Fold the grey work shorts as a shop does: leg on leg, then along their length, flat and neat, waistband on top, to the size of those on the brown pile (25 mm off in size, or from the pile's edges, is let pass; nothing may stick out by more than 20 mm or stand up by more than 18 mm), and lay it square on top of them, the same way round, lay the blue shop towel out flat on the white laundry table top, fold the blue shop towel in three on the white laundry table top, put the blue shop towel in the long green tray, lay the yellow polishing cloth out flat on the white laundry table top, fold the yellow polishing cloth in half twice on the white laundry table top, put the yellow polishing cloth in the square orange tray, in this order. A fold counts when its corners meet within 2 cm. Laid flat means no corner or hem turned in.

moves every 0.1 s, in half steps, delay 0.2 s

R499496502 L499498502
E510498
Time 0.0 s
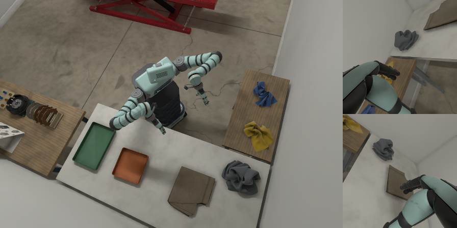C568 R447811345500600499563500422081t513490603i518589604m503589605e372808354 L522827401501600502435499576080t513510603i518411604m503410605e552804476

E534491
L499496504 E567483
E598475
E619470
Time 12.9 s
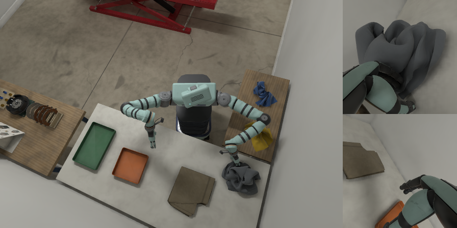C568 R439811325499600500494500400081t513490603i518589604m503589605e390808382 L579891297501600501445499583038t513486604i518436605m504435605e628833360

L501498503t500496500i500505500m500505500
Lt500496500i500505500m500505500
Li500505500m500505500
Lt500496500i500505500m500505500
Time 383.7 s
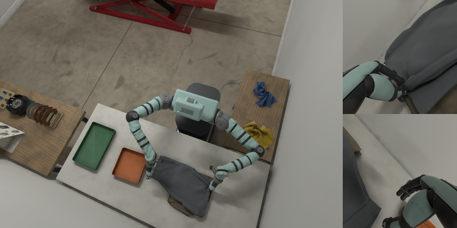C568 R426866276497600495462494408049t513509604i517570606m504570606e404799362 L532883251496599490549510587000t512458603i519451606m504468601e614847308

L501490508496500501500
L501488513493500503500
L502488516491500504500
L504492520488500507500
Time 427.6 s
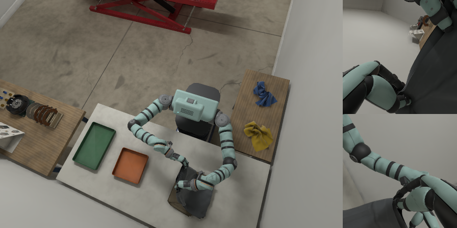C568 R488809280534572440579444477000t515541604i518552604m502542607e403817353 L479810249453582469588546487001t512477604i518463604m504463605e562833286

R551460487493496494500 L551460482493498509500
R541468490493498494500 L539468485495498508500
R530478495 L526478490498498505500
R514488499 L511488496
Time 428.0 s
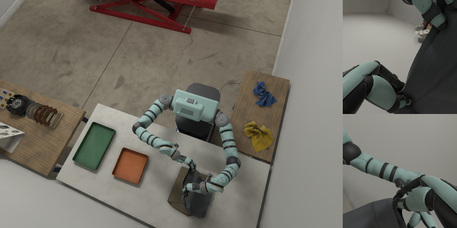C568 R499801275538568437577439482000t515541604i518552604m502542607e412814346 L490802245448578465585551486001t512477604i518463604m504463605e568831287

R504494505499498498500 L501494502498500501500
hold
hold
hold
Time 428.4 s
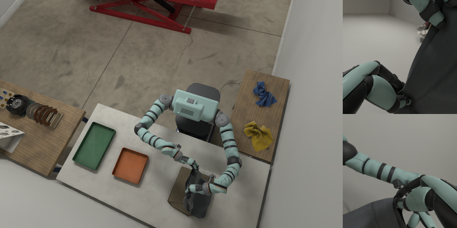C568 R502799274540567437577438483000t515542604i518552604m502542607e416813345 L493801243447577464584552486001t512476604i518463604m504463605e569830287

hold
hold
hold
L498496501
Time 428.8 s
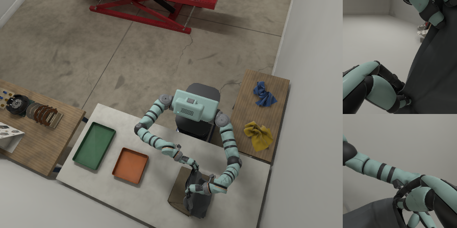C568 R502799274540566437577438483000t515542604i518552604m502542607e416813344 L493801243447577464584552486001t512476604i518463604m504463605e569830287

hold
hold
hold
hold
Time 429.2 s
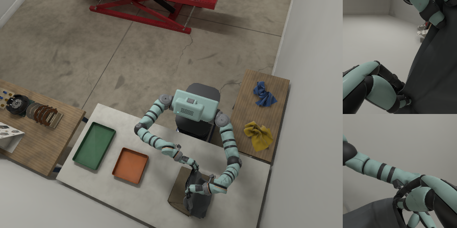C568 R502799274540566437577438483000t515542604i518552604m502542607e416813344 L493801243447577464584552486001t512476604i518463604m504463605e569830287

L499496503
hold
L499494503
R503488507498500501500e504500499 L501486508498500501500e500490504
R504472511e510496498 L502470510e497474510
R503456514e515488501 L504452511e491458514
R502448512498500501500e518482502 L502444510498500501500e485450517
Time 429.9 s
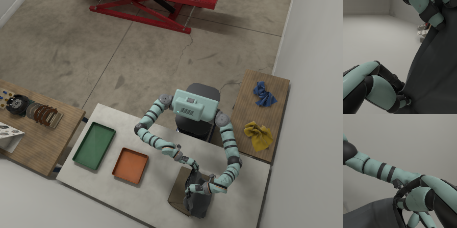C568 R502798274539566436577438483000t515542604i518552604m502541607e416813345 L493799244447577464584552486001t512476604i518463604m504463605e570829287

R501444508e522478502 L498442507e481444516
R500450504e520480503 L499450503e482448515
R498460501e517480504 L497460499e486456514
R498468501e513482506 L497466499e485462512
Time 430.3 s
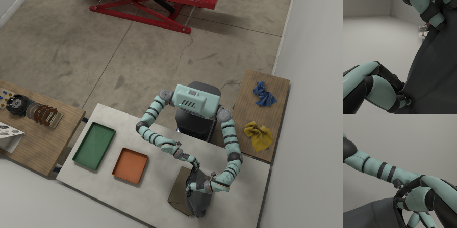C568 R503786276539566436577439484000t515542604i518552604m502541607e420807346 L494786245446576464584552486001t512476604i518463604m504463605e568818291

R499468503e513482506 L498466501e486464514
R500464504e516480507 L499464503e488458513
R500464506e516480507 L498464505e486458514
R500462504e517478506 L497460503e482454515
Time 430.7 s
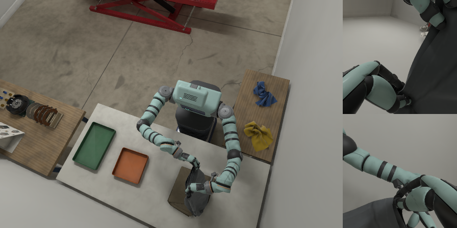C568 R503778275539566436577438484000t515542604i518552604m502541607e423801347 L493779245446576464584553486001t512476604i518463604m504463605e566808294

R498462501e519478505 L497462499e481452516
R497466499501500497500e519480505 L497466499e482454515
R497474499e516484507 L496474500500500500500e484460515
R498488501502500499500 L497486499
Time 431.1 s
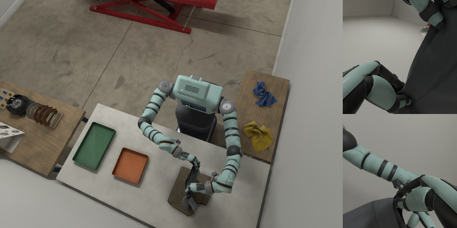C568 R503770275539566436577438484000t515542604i518552604m502541607e427795349 L493771245446576464584552486001t512476604i518463604m504463605e564798298

R496498501e509508496 L497496499
hold
L498494501500500500500
hold
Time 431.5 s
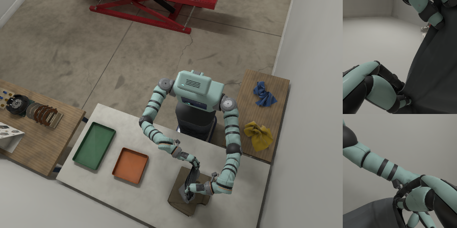C568 R502768274540566436577438483000t515542604i518552604m502541607e429793349 L493770244446576464584552486001t512476604i518463604m504463605e563793300

hold
hold
hold
hold
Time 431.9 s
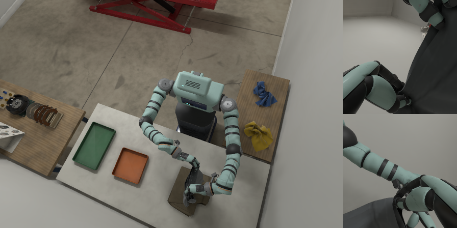C568 R502768274540566436577438483000t515542604i518552604m502541607e429794349 L493770243447577465584552486001t512476604i518463604m504463605e563793300

hold
hold
hold
hold
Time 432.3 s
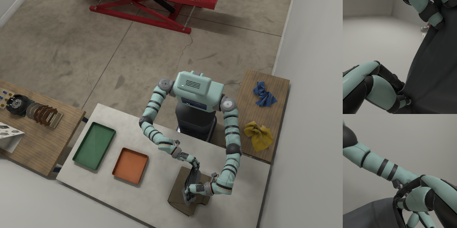C568 R502768273540566436577438483000t515542604i518552604m502541607e429794349 L493770243447577465584552486001t512476604i518463604m504463605e563793300

hold
R500496506
hold
hold
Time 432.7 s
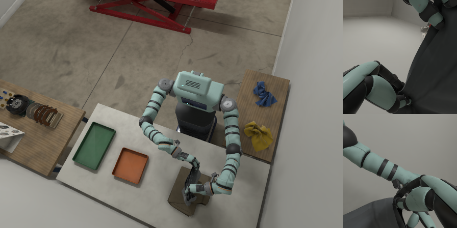C568 R502768274540566436577438483000t515542604i518552604m502541607e429793349 L493770244447577464584552486001t512476604i518463604m504463605e563793300

hold
hold
hold
hold
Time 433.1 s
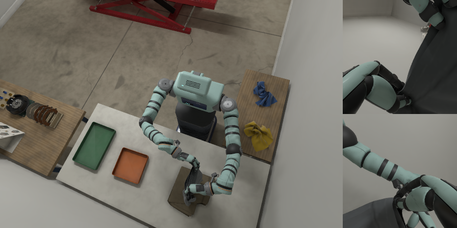C568 R502768274540566436577438483000t515542604i518552604m502541607e429794349 L493770243447577465584552486001t512476604i518463604m504463605e563793300

hold
hold
hold
hold
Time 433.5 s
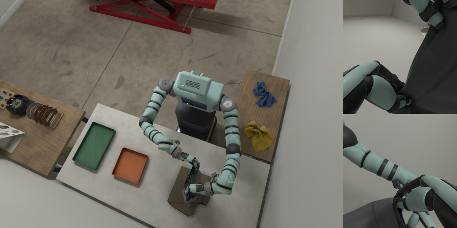C568 R502768274540566436577438483000t515542604i518552604m502541607e429793349 L493770243447577464584552486001t512476604i518463604m504463605e563793300

hold
hold
hold
hold
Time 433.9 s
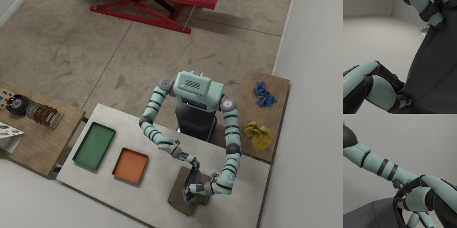C568 R502768274540566436577438483000t515542604i518552604m502541607e429793349 L493770243447577464584552486001t512476604i518463604m504463605e563793300

hold
hold
hold
hold
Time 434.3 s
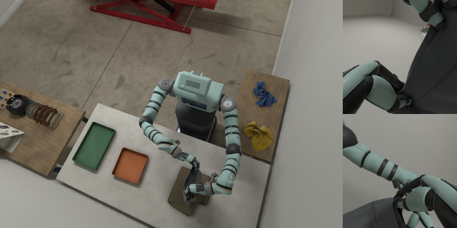C568 R502768274540566436577438483000t515542604i518552604m502541607e429793349 L493770243447577464584552486001t512476604i518463604m504463605e563793300

hold
hold
hold
hold
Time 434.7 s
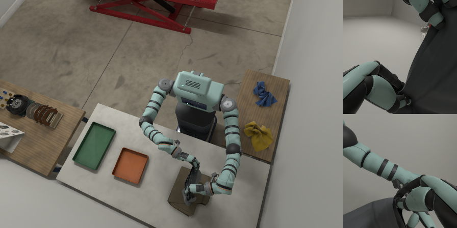C568 R502768274540566436577438483000t515542604i518552604m502541607e429793349 L493770243447577464584552486001t512476604i518463604m504463605e563793300

hold
R502496506 L500494504
R506498504 L505494502
R513498501 L513496499498498501500
R523496499499500498500 L522496496
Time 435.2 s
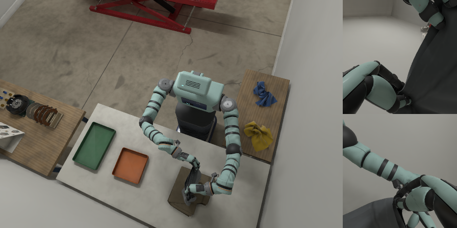C568 R503768273540566436577438483000t515542604i518552604m502541607e429793349 L493770243447577464584552486001t512476604i518463604m504463605e563793300

R529496497 L528496495496498501500
R530496495497500499500 L530496495
R530498495 L529496493497500503500
R528498494499498498500 L527494492
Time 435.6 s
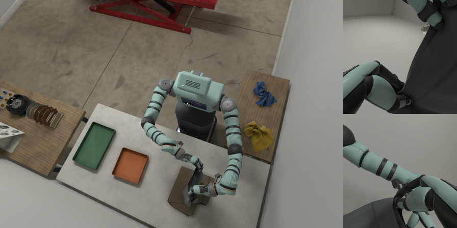C568 R507768272540566436576437484000t515542604i518552604m502541607e433793348 L498770242447576463584553487001t512476604i518463604m504463605e565794299

R526494494 L525494492498498501500
R526494496497500499500 L525496492498498501500
R527496498497500497500 L526496494497498503500
R526498496 L528494494
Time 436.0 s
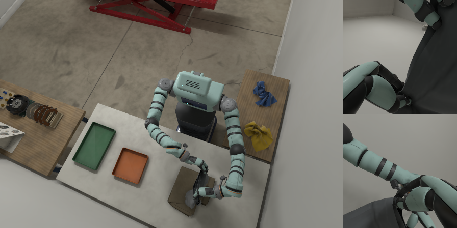C568 R514768269541565436576437485000t515542604i518552604m502541607e439792346 L504770239446575462583554487001t512476604i518463604m504463605e568794299

R528498495 L528494494496498501500
R526496496497498499500 L526494494
R526496496 L525496492499498503500
R527498498 L525494492497498503500
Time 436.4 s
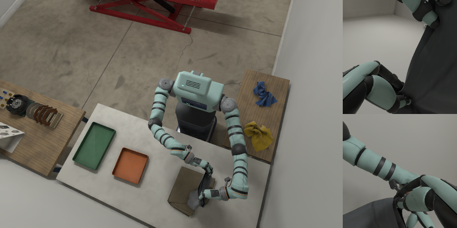C568 R520769266542564435575436486000t515542604i518552604m502541607e444792345 L510770236445573460583555487001t512476604i518463604m504463605e571795300

R527498498499500496500 L528494494
R527496498 L528494494496498501500
R527496498497500499500 L528494494
R529498497 L528494494499498503500
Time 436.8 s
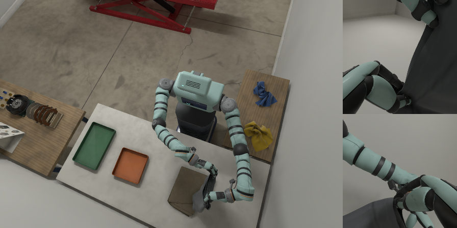C568 R525769264543562435575435487000t515542604i518552604m502541607e451791344 L516770233445572459582556488001t512476604i518463604m504463605e573794300

R527498498497498499500 L525496492497498503500
R523496499 L519496495
R518498502 L513496499
L505494502
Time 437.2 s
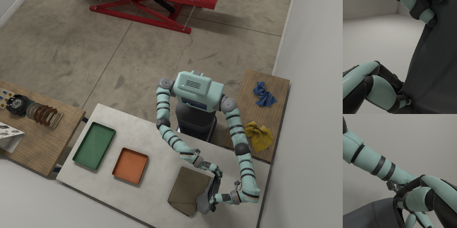C568 R531769261544561435574434489000t515542604i518552604m502541607e458790344 L522770231444571457581557488001t512476604i518463604m504463605e575793300

R501496508
hold
hold
hold
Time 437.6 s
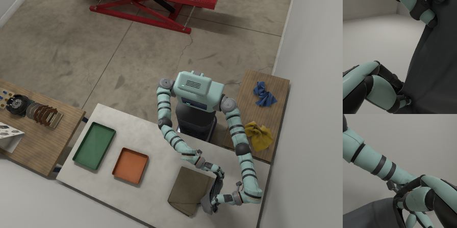C568 R533770261544561434574434489000t515542604i518552604m502541607e461789344 L524770230444571457581557488001t512476604i518463604m504463605e575793300

hold
hold
hold
hold
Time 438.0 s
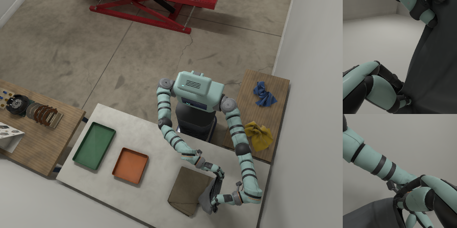C568 R533770261544561434574434489000t515542604i518552604m502541607e461789344 L524770230444571457581557488001t512476604i518463604m504463605e575793300

hold
hold
hold
hold
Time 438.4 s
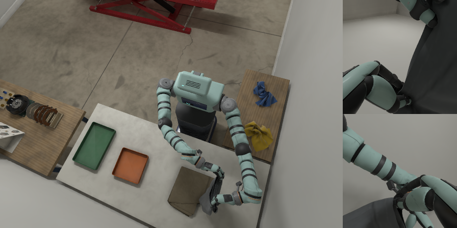C568 R533769261544561434574434489000t515542604i518552604m502541607e461789344 L524770230444571457581557488001t512476604i518463604m504463605e575793300

hold
hold
hold
hold
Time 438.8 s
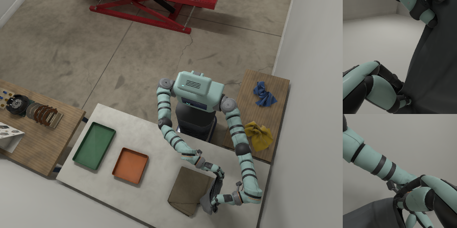C568 R533769261544561434574434489000t515542604i518552604m502541607e461789344 L524770230444571457581557488001t512476604i518463604m504463605e575793300

hold
hold
hold
hold
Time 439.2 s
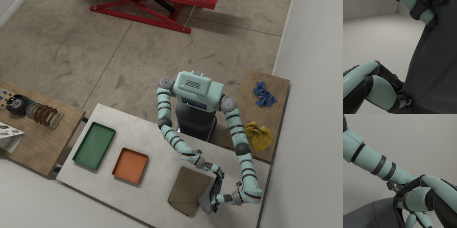C568 R533769261544561434574434489000t515542604i518552604m502541607e461789344 L524770230444571457581557488001t512476604i518463604m504463605e575793300

hold
hold
hold
hold
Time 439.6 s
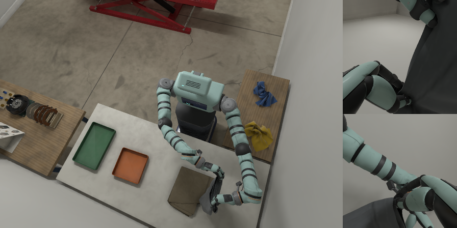C568 R533769261544561434574434489000t515542604i518552604m502541607e461789344 L524770230444571457581557488001t512476604i518463604m504463605e575793300

hold
hold
hold
hold
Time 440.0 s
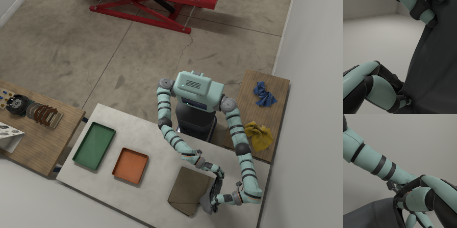C568 R533769261544561434574434489000t515542604i518552604m502541607e461789344 L524770230444571457581557488001t512476604i518463604m504463605e575793300

hold
hold
hold
hold
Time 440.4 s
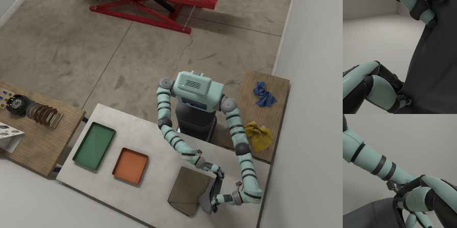C568 R533769261544561434574434489000t515542604i518552604m502541607e461789344 L524770230444571457581557488001t512476604i518463604m504463605e575793300

hold
hold
hold
hold
hold
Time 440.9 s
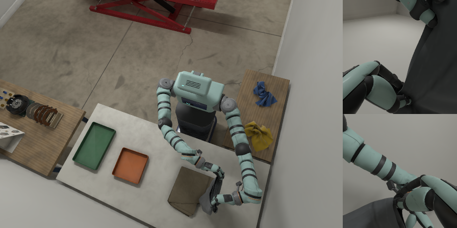C568 R533769261544561434574434489000t515542604i518552604m502541607e461789344 L524770230444571457581557488001t512476604i518463604m504463605e575793300

hold
hold
hold
hold
hold
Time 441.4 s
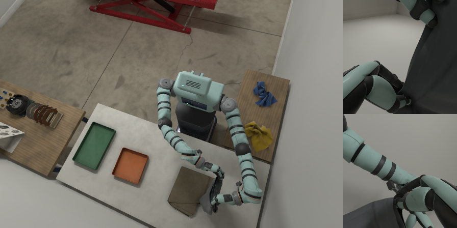C568 R533769261544561434574434489000t515542604i518552604m502541607e461789344 L524770230444571457581557488001t512476604i518463604m504463605e575793300

hold
hold
hold
hold
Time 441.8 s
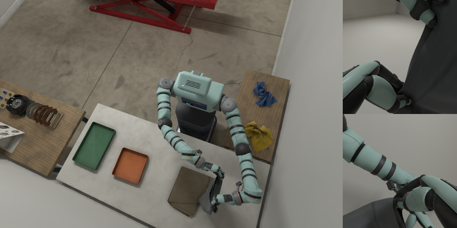C568 R533769261544561434574434489000t515542604i518552604m502541607e461789344 L524770230444571457581557488001t512476604i518463604m504463605e575793300

hold
R490504513 L488504509
R479512517 L478514515
R469520521501502502500 L467520519500502500500
R464524523503502503500 L460524520501502497500
R463528525503500503500 L457526521501502497500
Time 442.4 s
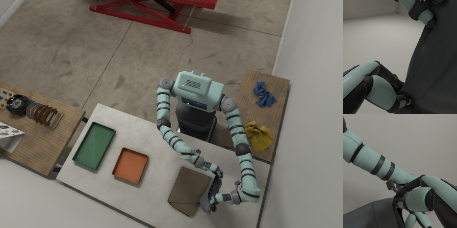C568 R531771262544561434574434489000t515542604i518552604m502541607e457792344 L522772231444571457581557488001t512476604i518463604m504463605e576796300

R461528526503500503500 L457526521
R459530527503502503500 L456526519501504497500
R458530525503502503500 L455528517
R458528525505500502500e454518509 L452526519501502497500
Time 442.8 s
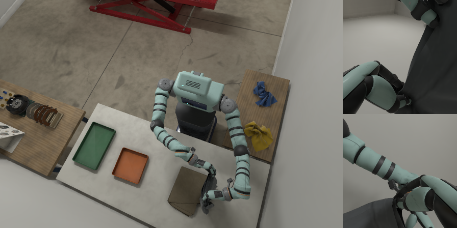C568 R523778266541563435576436486000t515542604i518552604m502541607e445798344 L513779235445572458582556488001t512476604i518463604m504463605e576804300

R458526525505500502500 L451524517501502497500
R460524524505500502500 L453524518503504497500
R463524525505500502500 L455526522503504497500
R463526525503500503500 L457524521501502497500
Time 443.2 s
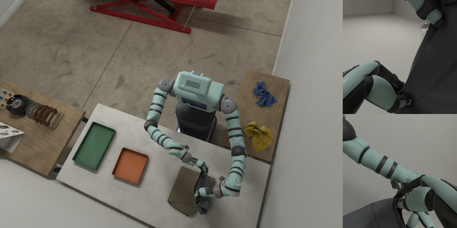C568 R513785270539566435577438483000t515542604i518552604m502541607e434803347 L504786239446574460583554487001t512476604i518463604m504463605e573809299

R463528525504500505500 L456526519500502496500
R461528522506502504500 L458530519502504495500
R459526520505502502500 L459532516502504495500
R460528520503500503500 L459530516502502495500
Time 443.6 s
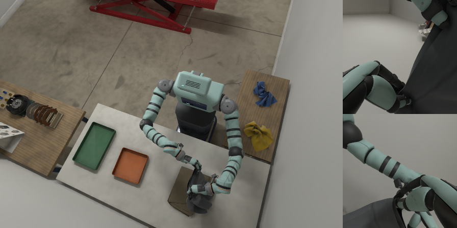C568 R504792274537568437578441481000t515542604i518552604m502541607e425807350 L494792243448577463585551487001t512476604i518463604m504463605e569813299

R465528520503500503500 L462526517503502497500
R472524517505502502500 L469518514501502497500
R480516514 L478510511501502497500
R492506512 L488504509
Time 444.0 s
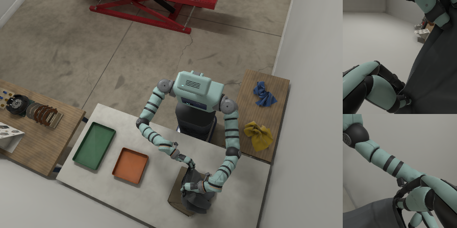C568 R496799277534571438579443478000t515542604i518552604m502541607e418812355 L486800246450580466587548487001t512476604i518463604m504463605e565816300

R498500507
hold
hold
hold
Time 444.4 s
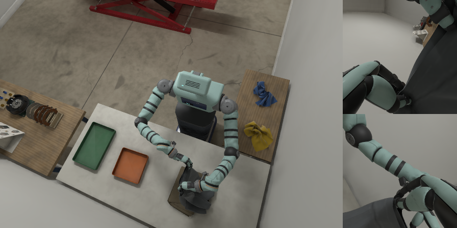C568 R493802278533572439579444477000t515542604i518552604m502541607e416813356 L483802248451581467587547486001t512476604i518463604m504463605e564817300

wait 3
R500494506
L501492502
Re502504495 Le492502495
R502494506e501508491 Le491506493
Re499510487 L499494503e491508488
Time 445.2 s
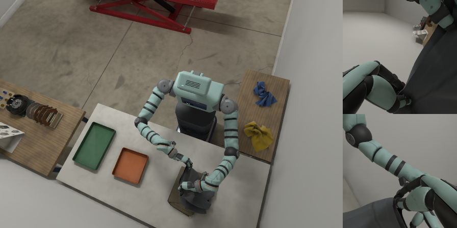C568 R493802278533572439579444477000t515542604i518552604m502541607e416813356 L483802248451581467587547486001t512476604i518463604m504463605e564817300

Re497510486 Le493508488
R500492506e496512484 L499490503498500501500e492512486
Re498512484 Le492512484
Re499514481 Le491514482
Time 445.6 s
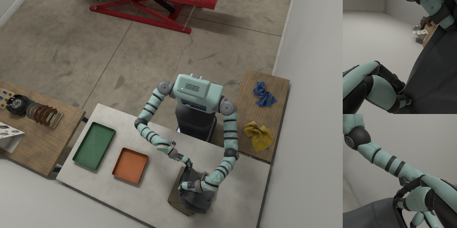C568 R493802278533572439579444476000t515542604i518552604m502541607e415815354 L483803248451581467587547486001t512476604i518463604m504463605e563819298

Re499516481 Le491516482
Re499516481 Le489516483
Re499514481 Le489514483
Re501516480 Le489514483
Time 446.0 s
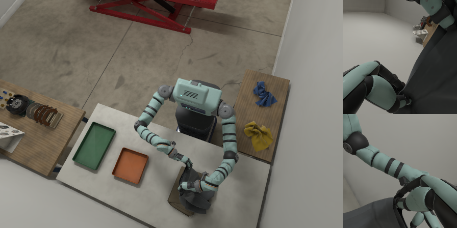C568 R493802278533572439579444476000t515542604i518552604m502541607e414818351 L483802247451581467587547486001t512476604i518463604m504463605e563823294

Re501518480 Le487514484
R503492507e501516480 L500492504e487514484
Re501516480 Le487514484
Re502516482 Le486512486
